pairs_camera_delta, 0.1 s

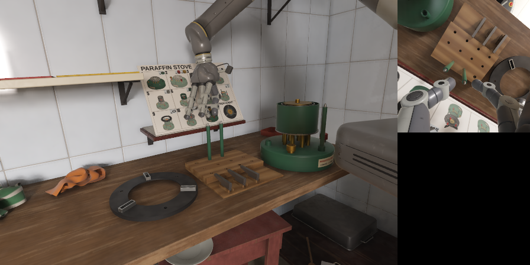R 46 -78 821, 15 97 20, -50 25 -83, 32, tips 0 -29 176, 30 124 157, 0 27 178, -30 119 162. Base. Camera 355, -6 -97 -25

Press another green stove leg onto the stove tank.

position x=-13 y=+6 z=+6 rotation rx=+0.3 ry=-0.1 rz=+0.3 grip=-1 thumb thumb_x=+0 thumb_y=+0 thumb_z=+0 index index_x=+0 index_y=+0 index_z=+1 middle middle_x=+0 middle_y=+0 middle_z=+0 ring ring_x=+0 ring_y=+6 ring_z=-6 | base forward=+0 left=+0 turn_left=+0.0
